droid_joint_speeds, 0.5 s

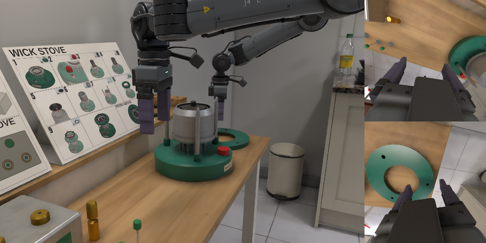R joints -7 12 0 75 -29 -65 5, 342 -300 79, 0 0 -100, 41 -91 0, 72. L joints -27 -7 22 114 -50 -85 41, 242 290 212, 0 0 -100, 24 -97 0, 94. Torso joints 745. Base. Camera -135 834 400, 48 -83 -27, -87 -50 0

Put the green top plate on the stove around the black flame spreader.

[0.05, 0.02, -0.06, -0.14, 0.07, 0.10, -0.03, 0.23, 0.00, 0.00, 0.00, 0.00, 0.00, 0.00, 0.00, 0.00, 0.000, 0.000, 0.000, 0.000]
